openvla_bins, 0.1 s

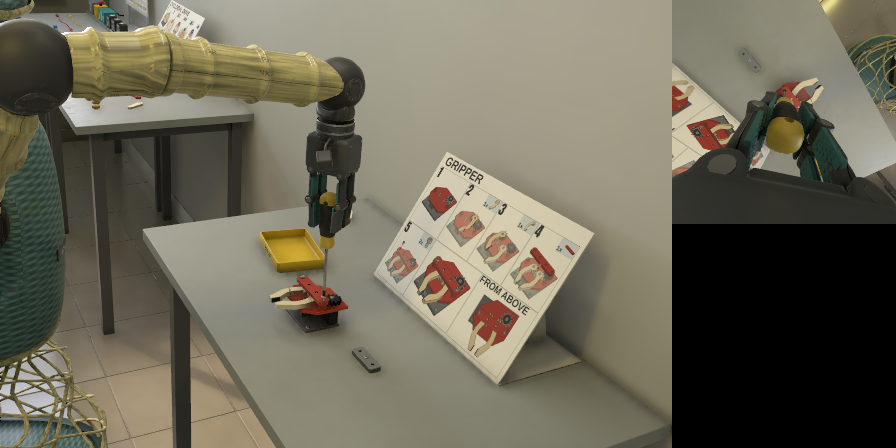R -11 -14 1329, -6 91 40, -87 -25 42, 31. Base. Camera 769, 7 -91 -41

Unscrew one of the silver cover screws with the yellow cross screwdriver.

128 128 128 131 89 111 2 128 128 128
